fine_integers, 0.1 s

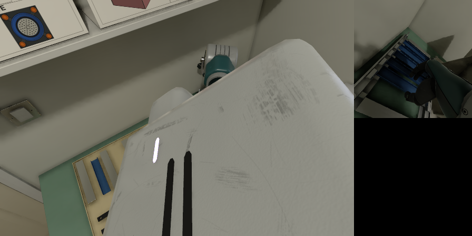R -54 -826 909, 0 0 -100, -80 -60 0, 39, tips 15 20 124, 23 74 126, 6 74 125, -10 40 66, -21 39 59. Base. Camera 107 2 1649, 8 -65 -76, -100 -5 -7
-5444,-82617,90855,-28133,13975,53,3930,1511,1953,12446,2339,7365,12560,650,7401,12527,-976,4009,6557,-2141,3925,5911,0,0,0

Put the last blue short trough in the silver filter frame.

-3141,-80334,92150,-28127,13970,53,4051,1520,1871,12447,2336,7425,12558,676,7435,12524,-978,4011,6512,-2122,3937,5966,1,-2,-7
